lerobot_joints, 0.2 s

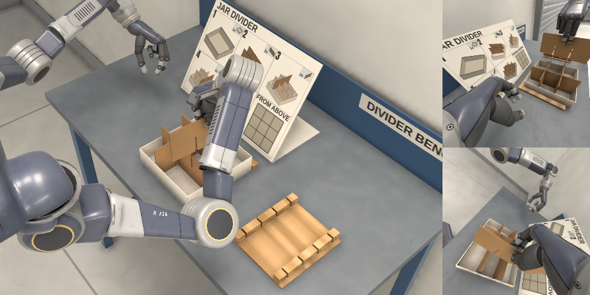R joints 23 67 -43 74 78 -98 -43, 537 -81 210, -1 0 -100, 14 99 0, 0, tips 15 39 123, 23 54 125, 6 54 124, -10 43 56, -22 42 51. L joints 29 69 -33 37 78 -96 -35, 605 230 156, -37 -38 -85, -73 69 1, 21, tips 15 -29 125, 24 -65 126, 7 -65 125, -10 -41 66, -21 -39 60. Torso joints 608. Base. Camera -67 -786 1074, 47 51 -72, 74 -68 0
{"right_j1.pos": 22.6, "right_j2.pos": 67.1, "right_j3.pos": -43.3, "right_j4.pos": 73.6, "right_j5.pos": 77.6, "right_j6.pos": -97.5, "right_j7.pos": -42.9, "right_grip.pos": 0, "right_thumb_x.pos": 15.0, "right_thumb_y.pos": 39.3, "right_thumb_z.pos": 123.4, "right_index_x.pos": 23.4, "right_index_y.pos": 54.2, "right_index_z.pos": 124.6, "right_middle_x.pos": 5.9, "right_middle_y.pos": 54.1, "right_middle_z.pos": 124.0, "right_ring_x.pos": -10.3, "right_ring_y.pos": 42.8, "right_ring_z.pos": 56.1, "right_little_x.pos": -21.9, "right_little_y.pos": 41.8, "right_little_z.pos": 50.9, "left_j1.pos": 29.3, "left_j2.pos": 69.2, "left_j3.pos": -33.0, "left_j4.pos": 36.6, "left_j5.pos": 78.2, "left_j6.pos": -96.1, "left_j7.pos": -35.2, "left_grip.pos": 22, "left_thumb_x.pos": 15.1, "left_thumb_y.pos": -28.8, "left_thumb_z.pos": 124.8, "left_index_x.pos": 23.7, "left_index_y.pos": -64.9, "left_index_z.pos": 125.8, "left_middle_x.pos": 6.5, "left_middle_y.pos": -64.9, "left_middle_z.pos": 125.2, "left_ring_x.pos": -9.7, "left_ring_y.pos": -40.6, "left_ring_z.pos": 65.6, "left_little_x.pos": -21.3, "left_little_y.pos": -39.5, "left_little_z.pos": 59.6, "t1.pos": 607.8, "forward.pos": 0.0, "left.pos": 0.0, "turn_left.pos": 0.0}

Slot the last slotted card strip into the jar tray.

{"right_j1.pos": 20.0, "right_j2.pos": 67.3, "right_j3.pos": -43.7, "right_j4.pos": 70.7, "right_j5.pos": 78.3, "right_j6.pos": -97.0, "right_j7.pos": -46.8, "right_grip.pos": 0, "right_thumb_x.pos": 15.3, "right_thumb_y.pos": 42.9, "right_thumb_z.pos": 122.2, "right_index_x.pos": 22.9, "right_index_y.pos": 51.9, "right_index_z.pos": 123.8, "right_middle_x.pos": 6.0, "right_middle_y.pos": 51.4, "right_middle_z.pos": 122.7, "right_ring_x.pos": -10.7, "right_ring_y.pos": 42.3, "right_ring_z.pos": 55.8, "right_little_x.pos": -21.4, "right_little_y.pos": 41.8, "right_little_z.pos": 50.8, "left_j1.pos": 29.3, "left_j2.pos": 69.2, "left_j3.pos": -33.0, "left_j4.pos": 36.7, "left_j5.pos": 78.2, "left_j6.pos": -96.1, "left_j7.pos": -35.2, "left_grip.pos": 22, "left_thumb_x.pos": 15.2, "left_thumb_y.pos": -28.7, "left_thumb_z.pos": 124.8, "left_index_x.pos": 23.7, "left_index_y.pos": -65.0, "left_index_z.pos": 125.8, "left_middle_x.pos": 6.5, "left_middle_y.pos": -65.0, "left_middle_z.pos": 125.2, "left_ring_x.pos": -9.7, "left_ring_y.pos": -40.8, "left_ring_z.pos": 65.2, "left_little_x.pos": -21.3, "left_little_y.pos": -39.5, "left_little_z.pos": 59.0, "t1.pos": 607.8, "forward.pos": 0.1, "left.pos": 0.0, "turn_left.pos": 0.0}
